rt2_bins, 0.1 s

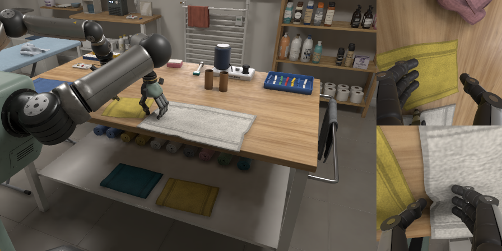R 590 -256 860, 2 -5 -100, 0 -100 5, 45, tips 0 -32 145, 23 31 147, 0 31 146, -23 31 147. L 633 -48 915, 30 0 -95, 95 1 30, 76, tips 0 48 145, 23 -46 147, 0 -46 147, -23 -46 147. Camera -398 -818 1466, 80 32 -51, 37 -93 -1

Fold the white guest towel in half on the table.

0 129 128 129 128 128 123 167 128 130 128 128 126 128 128 128 128 128 126 128 128 128 128 128 128 128 102 128 128 128 128 128 128 128 128 128 128 128 128
